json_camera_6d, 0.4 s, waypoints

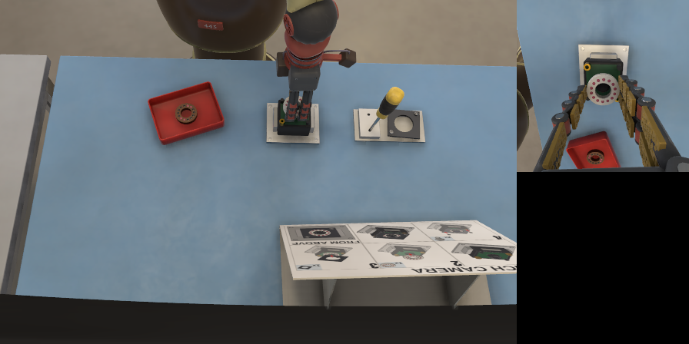R 78 -147 1044, -2 35 94, 5 94 -35, 48. Base. Camera 1029, 1 -35 -94
{"arm": {"position": [0.078, -0.147, 1.044], "rotation": [0.999, -0.038, 0.034, 0.047, 0.937, -0.347], "gripper": 0.048}, "base": [0.000, 0.000, 0.000]}

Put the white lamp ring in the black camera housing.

{"arm": {"position": [0.079, -0.144, 1.053], "rotation": [0.999, -0.023, 0.027, 0.031, 0.936, -0.351], "gripper": 0.042}, "base": [0.000, 0.000, 0.000]}
